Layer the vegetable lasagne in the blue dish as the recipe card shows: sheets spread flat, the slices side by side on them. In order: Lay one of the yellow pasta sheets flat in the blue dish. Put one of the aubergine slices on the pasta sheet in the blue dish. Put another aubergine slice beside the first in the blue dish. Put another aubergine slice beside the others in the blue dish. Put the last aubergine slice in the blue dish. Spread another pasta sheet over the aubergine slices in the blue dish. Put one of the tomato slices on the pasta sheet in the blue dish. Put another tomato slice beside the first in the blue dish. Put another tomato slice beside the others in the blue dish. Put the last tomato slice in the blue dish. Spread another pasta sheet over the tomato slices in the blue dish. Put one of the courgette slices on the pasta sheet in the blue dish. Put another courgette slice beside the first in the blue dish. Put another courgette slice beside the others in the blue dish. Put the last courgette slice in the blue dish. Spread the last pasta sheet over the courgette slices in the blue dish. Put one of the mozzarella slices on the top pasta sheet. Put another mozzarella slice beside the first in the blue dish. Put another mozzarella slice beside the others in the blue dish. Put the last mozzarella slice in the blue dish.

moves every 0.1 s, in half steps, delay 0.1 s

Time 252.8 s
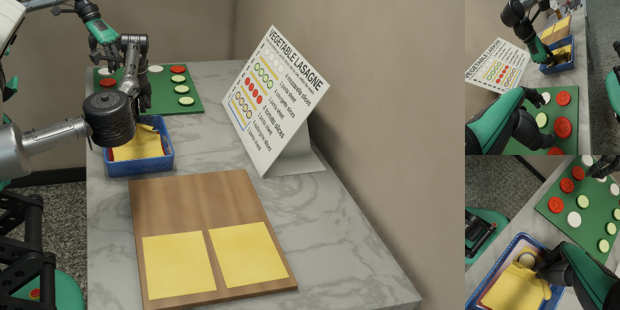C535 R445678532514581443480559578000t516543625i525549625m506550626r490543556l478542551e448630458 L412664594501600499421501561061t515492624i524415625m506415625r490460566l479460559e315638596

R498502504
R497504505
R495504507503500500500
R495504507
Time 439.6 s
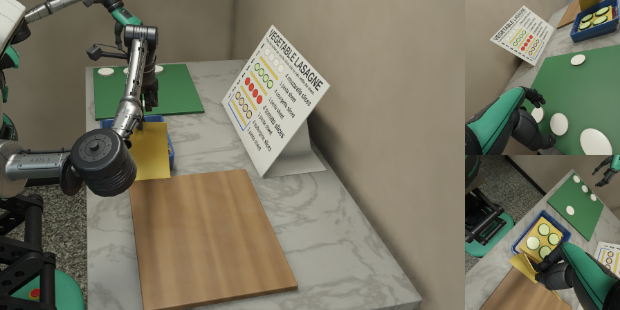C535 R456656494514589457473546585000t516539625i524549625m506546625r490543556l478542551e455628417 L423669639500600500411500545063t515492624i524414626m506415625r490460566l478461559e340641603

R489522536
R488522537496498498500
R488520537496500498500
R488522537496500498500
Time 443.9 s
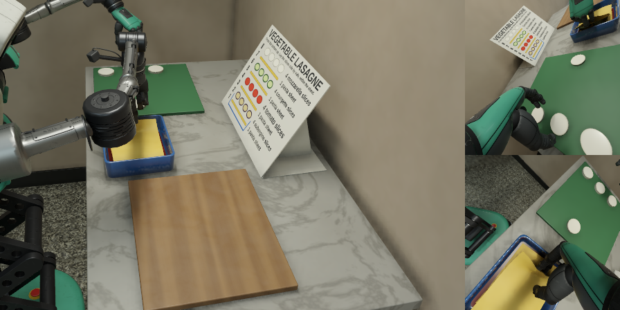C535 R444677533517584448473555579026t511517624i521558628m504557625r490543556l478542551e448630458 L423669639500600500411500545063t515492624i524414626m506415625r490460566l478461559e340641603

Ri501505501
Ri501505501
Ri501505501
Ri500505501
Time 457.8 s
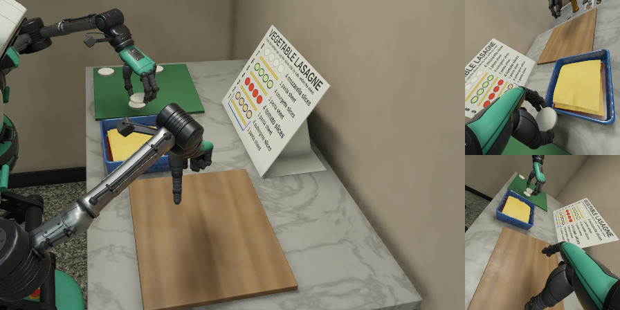C535 R487655441500600499512501599096t515488623i524604625m506606625r490540566l479539560e429639368 L446667551500600500414500551045t515485624i523425626m506424625r490458561l479460555e355648603

L526498405e582514481
L526498405499502498500
L523498408
L523498411500502500500
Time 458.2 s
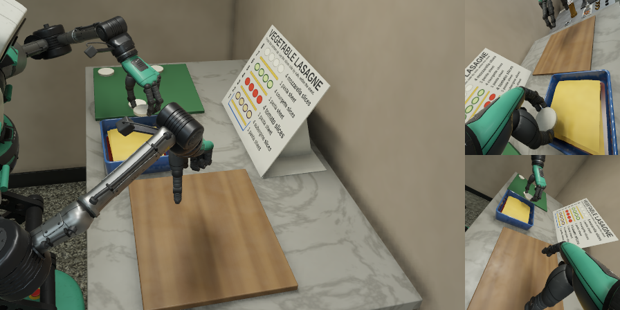C535 R487655441500600499512501599096t515488623i524604625m506606625r490540566l479539560e429639368 L452667532501600500414501552045t515485624i523425626m506424625r490458561l479460555e372650600

L521506415500502500500
L522520419t500495500m500503500
L520538435
L514550461
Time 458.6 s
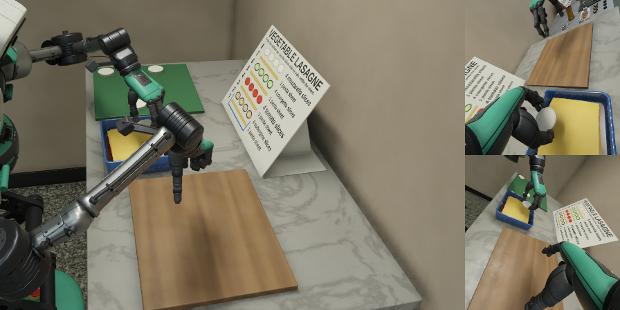C535 R487655441500600499512501599096t515488623i524604625m506606625r490540566l479539560e429639368 L456669515500600500415500553044t515484624i523425626m506425626r490458561l479460555e387652592

L505552485499502498500
L499542496
L497526500
hold
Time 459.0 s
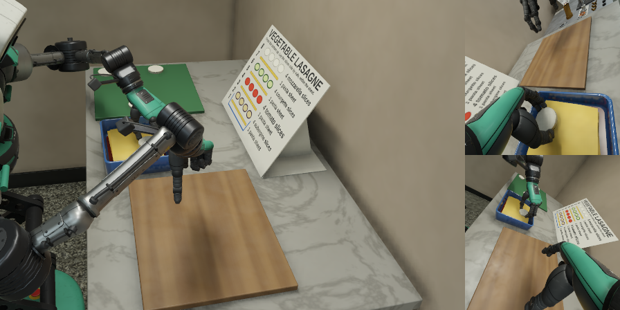C535 R487655441500600499512501599096t515488623i524604625m506606625r490540566l479539560e429639368 L457679512501600499415501553044t515484625i523425626m506425626r490458561l479460555e389657590

hold
hold
L500500500
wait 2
L500502500
L502504499
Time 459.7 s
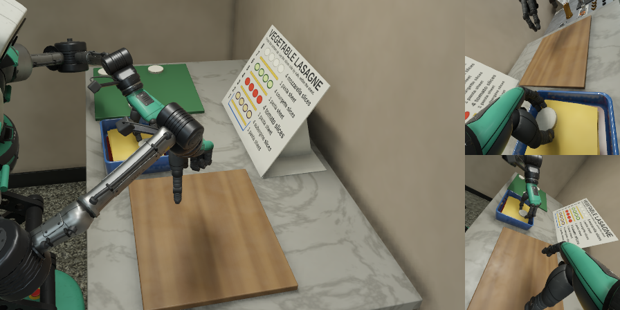C535 R487655441500600499512501599096t515488623i524604625m506606625r490540566l479539560e429639368 L458679512501600499415501553044t515484625i523425626m506425626r490458561l479460555e388657590

L500506500
L500506500
L500506500
L500506500
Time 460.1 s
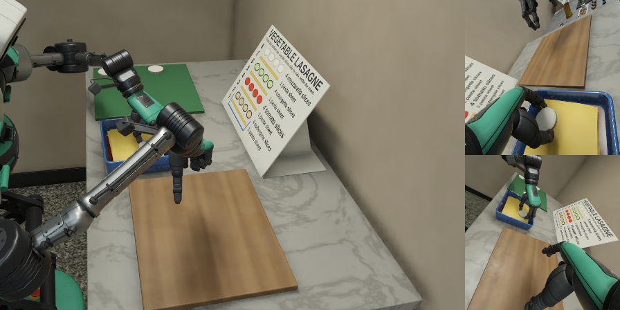C535 R487655441500600499512501599096t515488623i524604625m506606625r490540566l479539560e429639368 L458681512501600499415501553044t515484625i523425626m506425626r490458561l479460555e388658590

L500504500
L500500500t500494499i500503499m500503499
L500500500
hold
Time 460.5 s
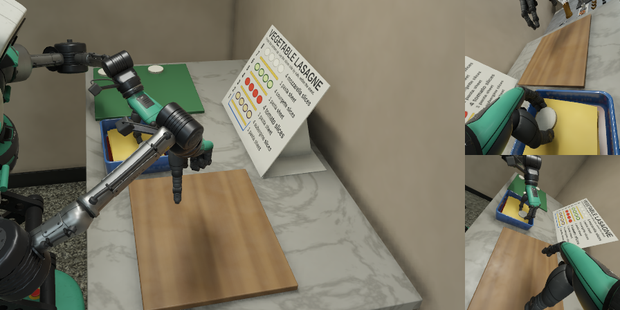C535 R487655441500600499512501599096t515488623i524604625m506606625r490540566l479539560e429639368 L458681512501600499415501553043t515484624i523426625m506425625r490458561l479460555e388658590

hold
hold
hold
hold
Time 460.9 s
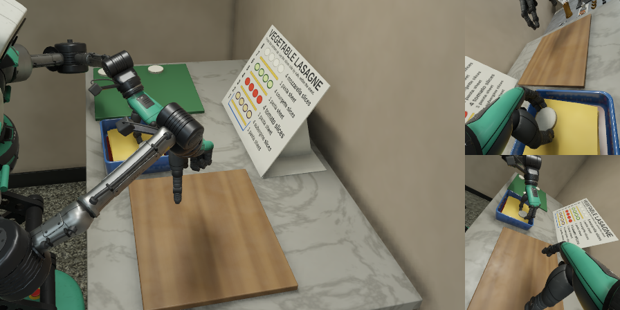C535 R487655441500600499512501599096t515488623i524604625m506606625r490540566l479539560e429639368 L458681512501600499415501553043t515483624i523426625m506425625r490458561l479460555e388658590

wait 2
Lt500496500
L498498501t500499500i500498500m500499500r500501501l500500501
Lt500505500i500493500m500493500r500500502l501501503
Lt500508500i500490500m500490500r500500502l500501504
L500500500501500502500t500508500m500491500r500500502l500501503
Lr500500502
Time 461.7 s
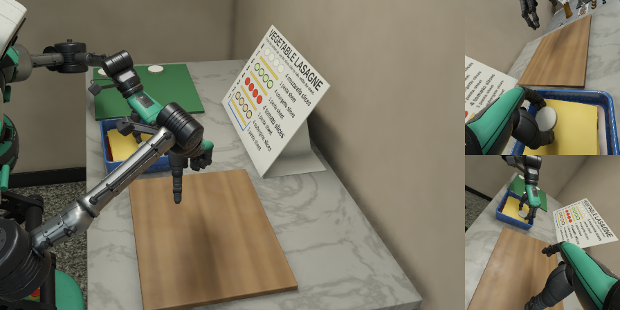C535 R487655441500600499512501599096t515488623i524604625m506606625r490540566l479539560e429639368 L458681512501600499415501553053t515487624i524419625m506419625r490459563l479461558e388658590

Lt500501500m500499500r500500502
hold
Lr500501501
Lr500501501
L500496500
L500494500
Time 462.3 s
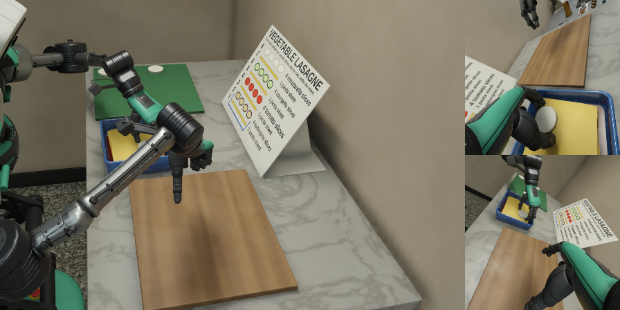C535 R487655441500600499512501599096t515488623i524604625m506606625r490540566l479539560e429639368 L458681512500600500415500553061t515491624i524416625m506415625r490460566l478461559e388658590

L500492500
hold
hold
hold
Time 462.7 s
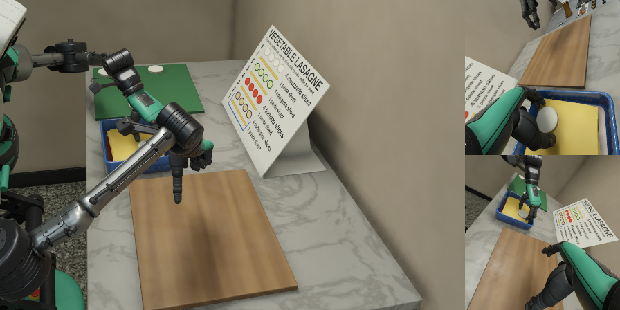C535 R487655441500600499512501599096t515488623i524604625m506606625r490540566l479539560e429639368 L458680512500600500415500553061t515491624i524416625m506415625r490460566l478461559e389658590

hold
L500490497t500501500i500499500m500499500
L500478497
L498458501i500499500
L495446510
L489446533
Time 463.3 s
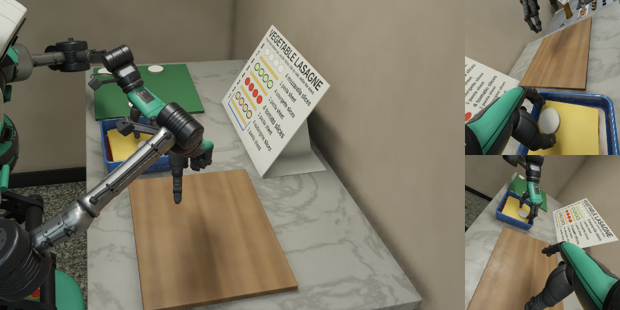C535 R487655441500600499512501599096t515488623i524604625m506606625r490540566l479539560e429639368 L458676512500600500415500553062t515492624i524415625m506414625r490460566l478461559e390656590

L483458560
L478478581
L476494588500500500500
L474500592
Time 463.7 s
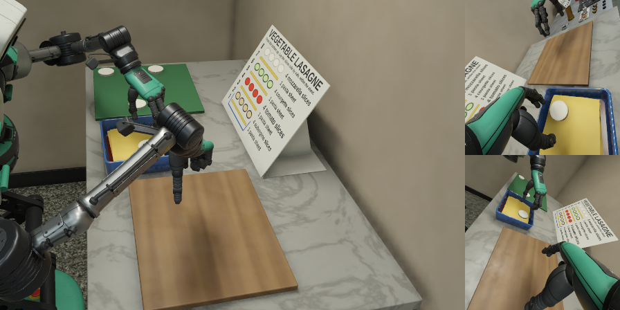C535 R487655441500600499512500599096t515488623i524604625m506606625r490540566l479539560e429639368 L455668522501600500415501553062t515492624i524415625m506414625r490460566l478461559e383653594

L474502592
L474502592e416482528
L475502590
L476504588
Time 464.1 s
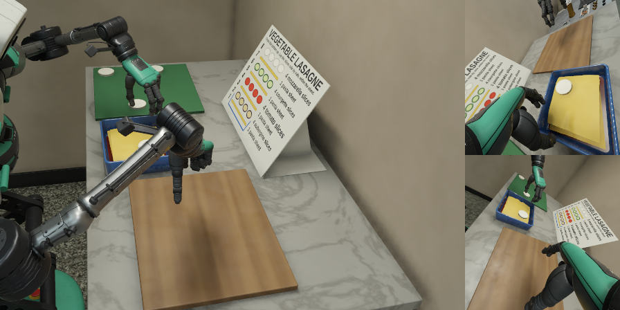C535 R487655441500600499512500599096t515488623i524604625m506606625r490540566l479539560e429639368 L450668540501600500415501553062t515492624i524415625m506414625r490460566l478461559e367651601

L476506582
L476506585
L474504589
L473506590
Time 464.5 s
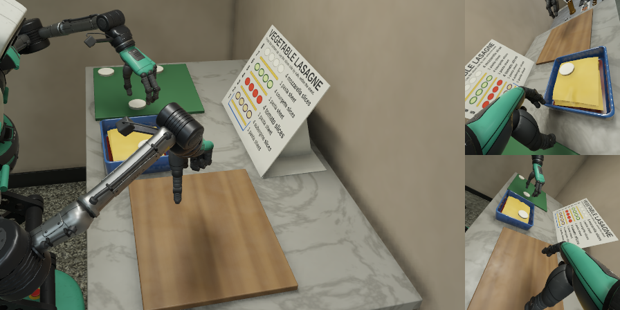C535 R487655441500600499512500599096t515488623i524604625m506606625r490540566l479539560e429639368 L445669558501600500415501553062t515492624i524415625m506414625r490460566l478461559e352648604

L474510589
L476526579
L482544564
L489556539
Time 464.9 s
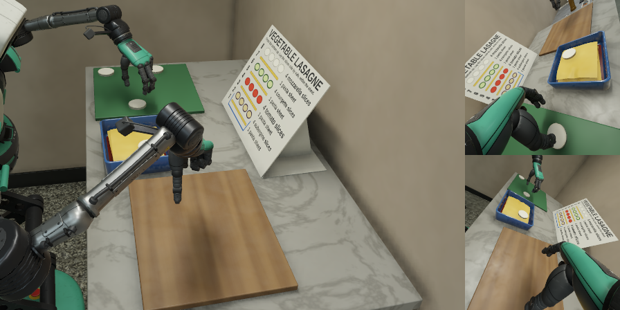C535 R487655441500600499512500599096t515488623i524604625m506606625r490540566l479539560e429639368 L440672575501600500415501553062t515492624i524415625m506414625r490460566l478461559e340643603

L495556515
L498546501
L499532498
L499518498
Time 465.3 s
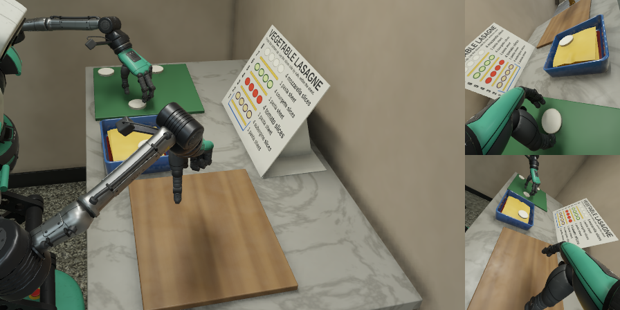C535 R487655441500600499512501599096t515488623i524604625m506606625r490540566l479539560e429639368 L438682580501600500415501553062t515492624i524415625m506414625r490460566l478461559e336642603

hold
hold
hold
hold
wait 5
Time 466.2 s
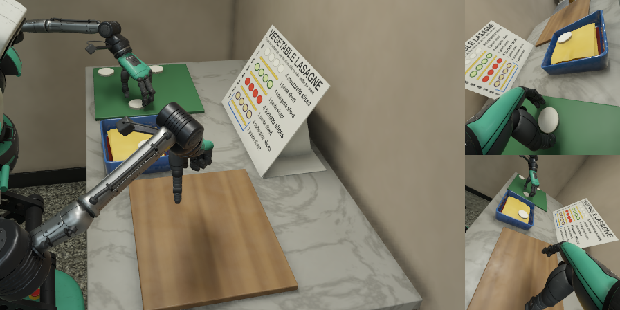C535 R487655441500600499512501599096t515488623i524604625m506606625r490540566l479539560e429639368 L438685580501600500415501553062t515492624i524415625m506414625r490460566l478461559e336642603

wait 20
L500504500
L500510500
L499512498
L499510498
L499508498
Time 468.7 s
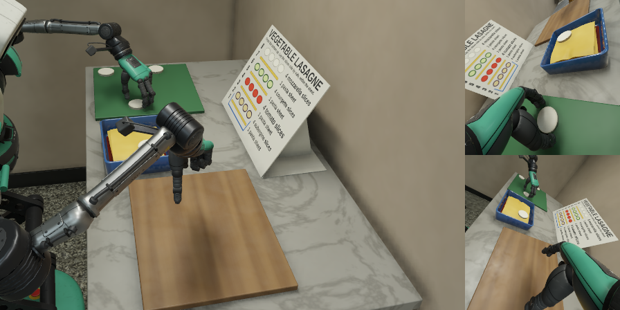C535 R487655441500600499512501599096t515488623i524604625m506606625r490540566l479539560e429639368 L438686580501600500415501553062t515492624i524415625m506414625r490460566l478461559e336642603

L499506498
L499506498
hold
L500504500
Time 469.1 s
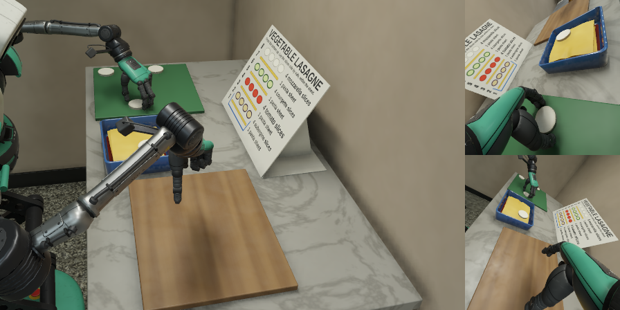C535 R487655441500600499512501599096t515488623i524604625m506606625r490540566l479539560e429639368 L438688580501600500415501553062t515492624i524415625m506414625r490460566l478461559e335642603

L500504500
L500500500
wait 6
Lt500499500i500501500
Lt500495500i500506500m500505500
hold
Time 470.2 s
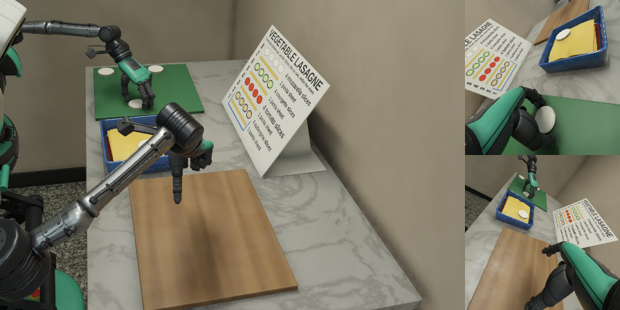C535 R487655441500600499512501599096t515488623i524604625m506606625r490540566l479539560e429639368 L438688580501600500415501553062t515492624i524415625m506414625r490460566l478461559e335642603

Lt500495500i500505500m500505500
Lt500495500i500505500m500505500
Li500505500m500505500
Lt500496500i500505500m500505500
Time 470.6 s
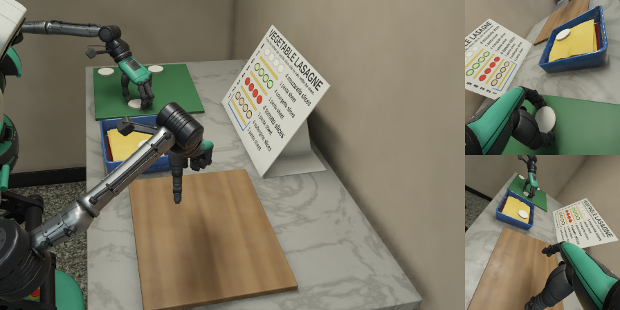C535 R487655441500600499512501599096t515488623i524604625m506606625r490540566l479539560e429639368 L438688580501600500415500553050t515487624i524422625m506421625r490460566l478461559e335642603

Lt500498500i500500501m500501500
Lt500495500i499500500r500500498l501500499
L498496501r500500497l501499498
L498488501t500494499i500502499m500502499l501500497
L500474500r500499497l500500498
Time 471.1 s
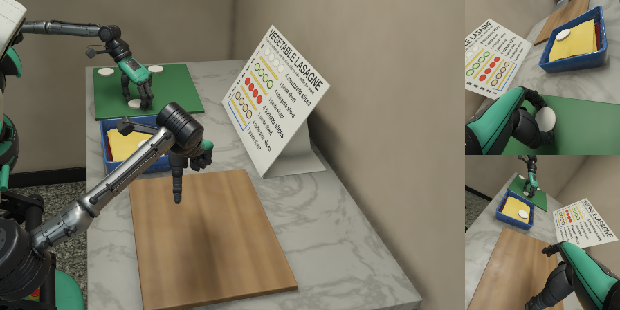C535 R487655441500600499512501599096t515488623i524604625m506606625r490540566l479539560e429639368 L438688580500600500415500553049t515486625i523423625m506421625r490460564l479461558e335642603

L500458500
L500444497t500496500i500503500m500503500l500499499
L501428492
L500424476
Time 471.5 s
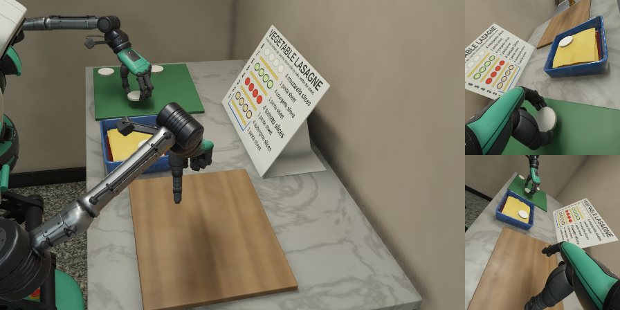C535 R487655441500600499512501599096t515488623i524604625m506606625r490540566l479539560e429639368 L438679579501600500415501553047t515486624i524424625m506422625r490459561l479460556e336641603

L500440452
L502464429500500500500
L501484416
L500496412
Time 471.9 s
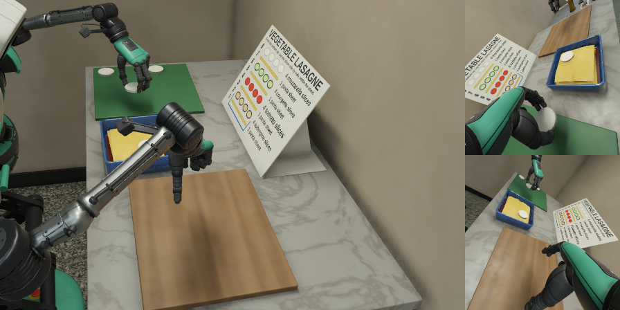C535 R487655441500600499512501599096t515488623i524604625m506606625r490540566l479539560e429639368 L438668569501600500415501553046t515485624i524424625m506423625r490459561l479460555e340643603

L498498409
L498498409
L497498412
L497498415e553516496
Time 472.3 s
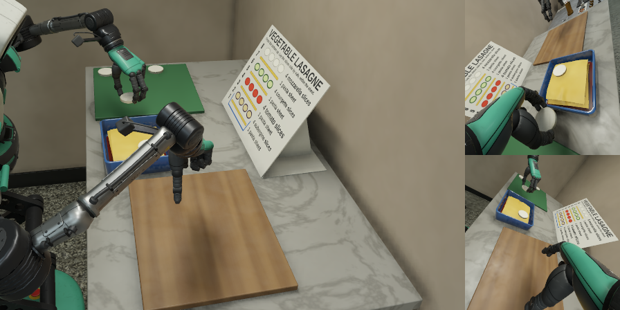C535 R487655441500600499512501599096t515488623i524604625m506606625r490540566l479539560e429639368 L438668551501600500415501553046t515485624i524424625m506423625r490459561l479460555e347646604

L500498415e559514494
L500504415t501495500i500502500m500503500r500500499
L501516416
L501530425
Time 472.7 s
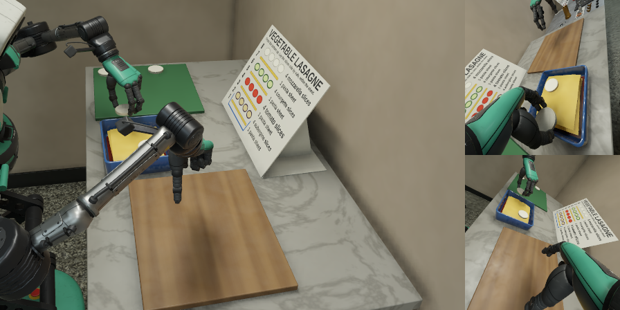C535 R487655441500600499512501599096t515488623i524604625m506606625r490540566l479539560e428638368 L438668534501600500415501553045t515485624i524425625m506423626r490459561l479460555e359650603

L501544449
L498548473
L498540491
L499528496
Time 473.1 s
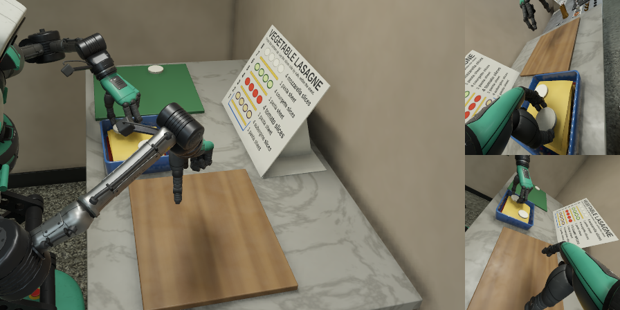C535 R487655441500600499512501599096t515488623i524604625m506606625r490540566l479539560e429638368 L438677525501600500415500553045t516484625i524425625m506424626r490459561l479460555e366655600

hold
hold
hold
Lt499496500i500503500m500502499
hold
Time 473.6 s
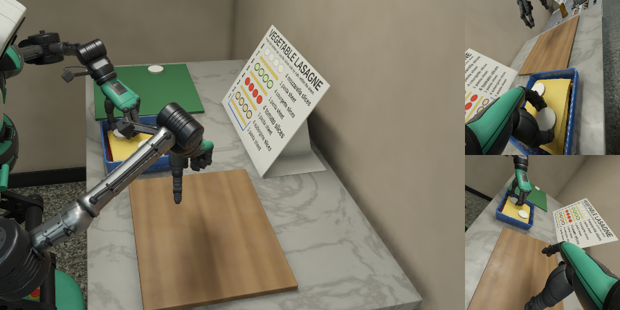C535 R487655441500600499512501599096t515488623i524604625m506606625r490540566l479539560e428638368 L438679524501600500415501553044t516484625i524425625m506424626r490459561l479460555e366656600

L500500500
L501502502
L501504502
L501506502
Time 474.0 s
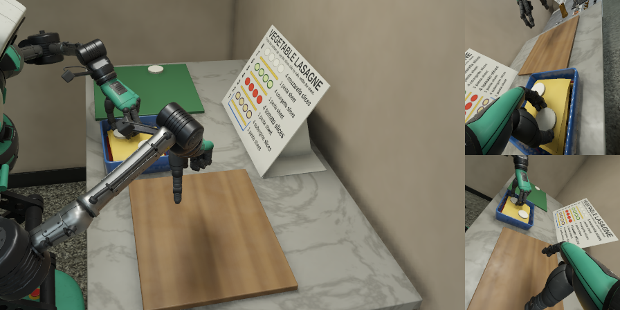C535 R487655441500600499512501599096t515488623i524604625m506606625r490540566l479539560e428638368 L438680524501600500415501553044t515484625i524426626m506424625r490459561l479460555e365656600

L500506500
L498504501
L498504501
L500504500
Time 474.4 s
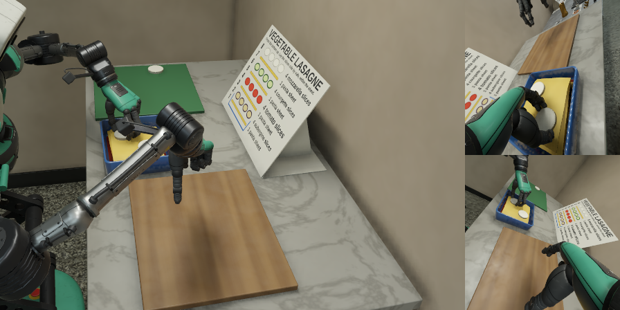C535 R487655441500600499512501599096t515488623i524604625m506606625r490540566l479539560e428638368 L438681525501600500415501553044t515484625i524426626m506424625r490459561l479460555e365657600

L500506500
L500500500t501495499i500503499m500504499
hold
hold
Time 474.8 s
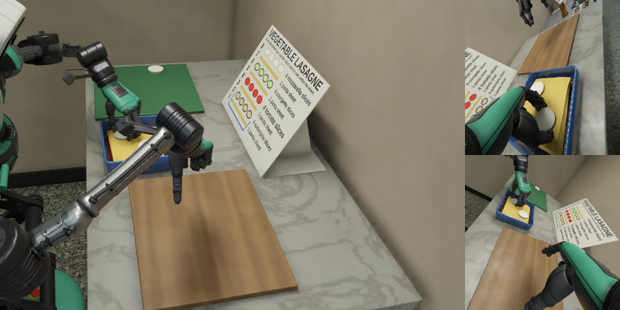C535 R487655441500600499512501599096t515488623i524604625m506606625r490540566l479539560e428638368 L438681525501600500415501553044t515484625i524426625m506424625r490459561l479460555e365657600

hold
hold
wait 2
Li499502500m500503500
Lt500498500i499499500m500500501r500500501l500500501
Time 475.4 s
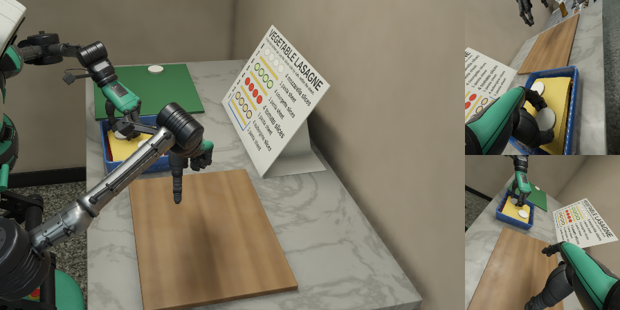C535 R487655441500600499512501599096t515488623i524604625m506606625r490540566l479539560e428638368 L439681525501600500415501553043t515484624i524426625m506425625r490459561l479460555e365657600

L499498498t500503500i500493500m500495500r500501503l500501502
Lt500507500i500490500m500491500r500501505l501502503
Lt500508500m500492500l501501503
Lt500505500l500500502
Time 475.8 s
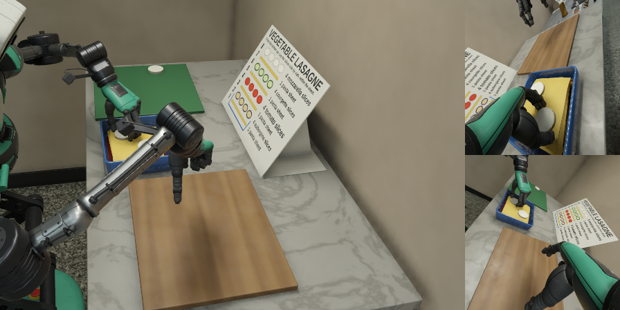C535 R487655441500600499512501599096t515488623i524604625m506606625r490540566l479539560e428638368 L438681524501600500415501553055t515488624i524418625m506418625r490460564l479461558e365657600

Lr500500501
Li500499500
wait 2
L498498501
L498494501
L498492501
hold
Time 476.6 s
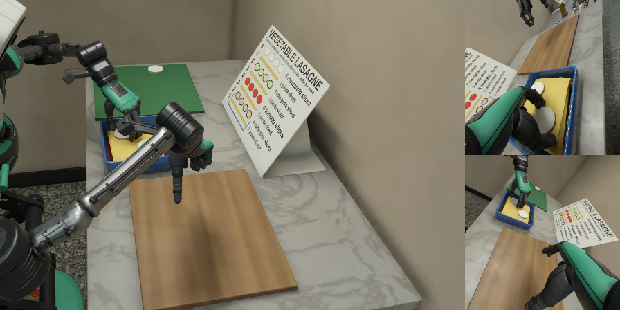C535 R487655441500600499512501599096t515488623i524604625m506606625r490540566l479539560e428638368 L438681525501600500415501553061t515491624i524415625m506415626r490460566l478461559e365656600

L500496500
hold
hold
hold
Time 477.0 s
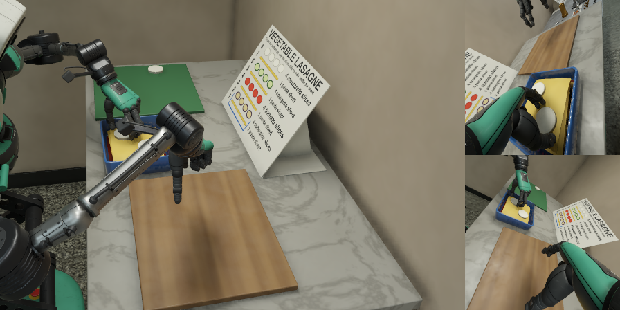C535 R487655441500600499512501599096t515488623i524604625m506606625r490540566l479539560e428638368 L438680525501600500415501553061t515491624i524415625m506415626r490460566l479461559e365656600

L500498500
L498490501t500501500i500499500m500499500
L500478503
L501462507
L500452516500498500500
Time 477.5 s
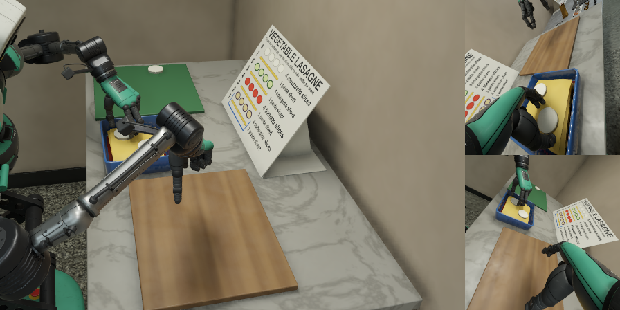C535 R487655441500600499512501599096t515488623i524604625m506606625r490540566l479539560e428638368 L438676525501600500415501553062t515492624i524415625m506414626r490460566l479461559e366655600

L501454541500496500500
L503464567500494500500
L503478585500492500500
L502490591500492500500
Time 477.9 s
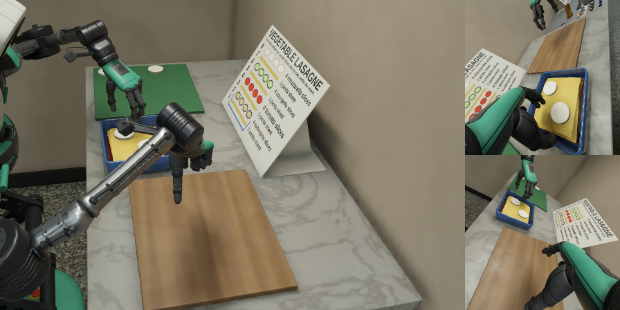C535 R487655441500600499512501599096t515488623i524604625m506606625r490540566l479539560e428638368 L439669535501600500414501550062t515492624i524415625m506414626r490460566l479461559e362652602

L502498594500492500500
L505498594500490500500
L505498597501490502500
L505498597501492502500
